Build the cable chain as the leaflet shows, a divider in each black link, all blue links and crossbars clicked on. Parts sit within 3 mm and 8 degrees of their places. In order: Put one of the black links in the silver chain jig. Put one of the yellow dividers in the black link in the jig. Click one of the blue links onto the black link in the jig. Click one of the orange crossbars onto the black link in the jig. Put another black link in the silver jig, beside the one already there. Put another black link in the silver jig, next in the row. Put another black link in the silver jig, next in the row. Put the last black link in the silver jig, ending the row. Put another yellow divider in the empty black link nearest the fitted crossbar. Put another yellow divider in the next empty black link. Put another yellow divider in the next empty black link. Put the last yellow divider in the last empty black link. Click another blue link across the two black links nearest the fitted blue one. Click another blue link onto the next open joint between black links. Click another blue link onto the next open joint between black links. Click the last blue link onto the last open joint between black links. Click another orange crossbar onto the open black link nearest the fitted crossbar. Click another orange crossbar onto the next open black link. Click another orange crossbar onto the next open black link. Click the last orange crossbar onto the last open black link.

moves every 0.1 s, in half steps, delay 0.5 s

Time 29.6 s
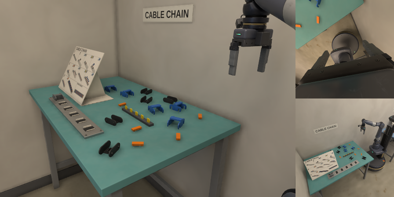C520 R577540417500600500591500541110e587502335

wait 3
Re501492498
hold
Re499484496
Re500480494
Re500476494
R502502501e500476494
Re500474494
Re500470494
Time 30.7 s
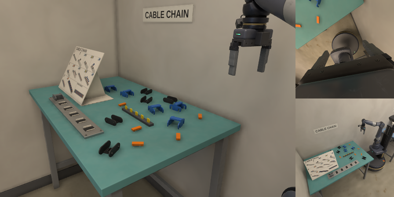C520 R576540417500600500591500541110e587500335

Re500468494
Re499466496
Re501464496
Re501460496
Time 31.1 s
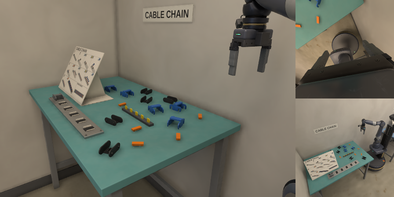C520 R577540417500600500591500541110e587495334

Re501458498
Re501458498
Re500458500
Re500458500
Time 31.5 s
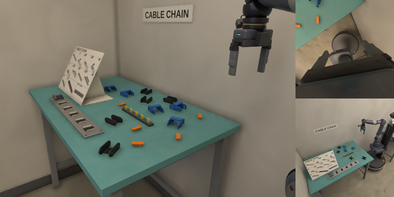C520 R577540417500600500591500541110e587487333

Re499458502
Re499458504
Re501460504
R500500500e500460506
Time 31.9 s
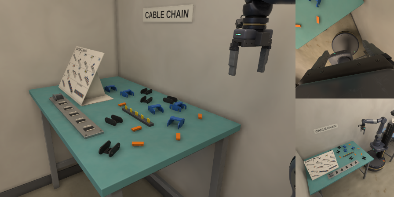C520 R577540417500600500591500541110e587478333

Re500460506
Re499460508
Re499460508
Re499460510
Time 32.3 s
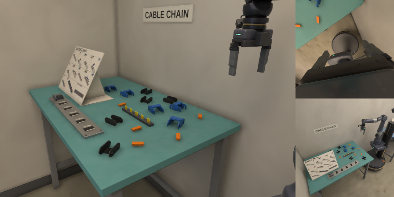C520 R577540417500600500591500541110e587469334

Re499460510
Re498460512
Re499460515
Re499460515
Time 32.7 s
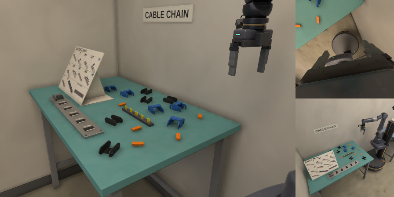C520 R577540417500600500591500541110e587460336

Re498460516
Re498464516
R500498500e500470513
Re499476510
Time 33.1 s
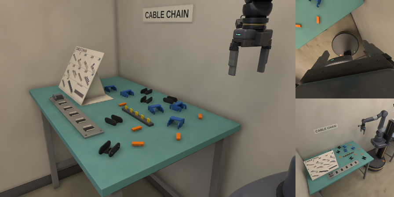C520 R577540417500600500591500541110e586451339

Re499480508
Re499482508
Re499484508
R502498501
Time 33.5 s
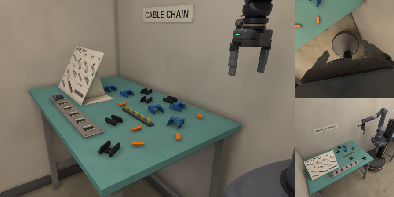C520 R576540417500600500591500541110e586443342

Re499492504
hold
hold
hold
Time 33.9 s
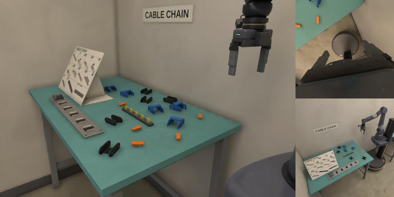C520 R576540417500600500591500541110e586439344

hold
E501503
E504521
E509550
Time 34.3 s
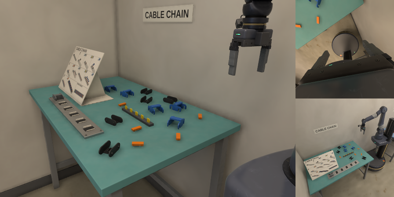C520 R577540417500600500591500541110e586438345

E514577
E515587
E513574
E508546
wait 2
